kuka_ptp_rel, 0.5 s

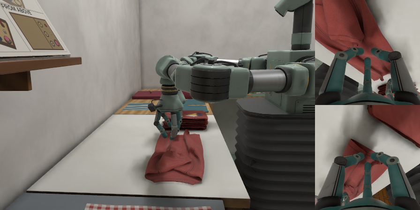R joints 94 24 -94 99 -120 105 40, 490 -75 58, 0 0 -100, -100 -3 0, 19, tips 0 -18 147, 15 8 147, -15 9 147. L joints 91 31 -86 102 -126 115 25, 494 126 73, 0 0 -100, 99 -13 0, 21, tips 0 18 147, 16 -9 146, -16 -9 146. Torso joints 238. Base. Camera 420 1055 368, 12 -97 -20, -99 -12 -2

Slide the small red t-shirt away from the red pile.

R: PTP_REL {A1 1.15, A2 0.86, A3 2.07, A4 4.61, A5 0.09, A6 2.80, A7 9.29}
R: GRIP(19.6)
L: PTP_REL {A1 3.99, A2 -1.70, A3 -2.48, A4 -2.55, A5 4.04, A6 -1.36, A7 -18.92}
L: GRIP(20.1)
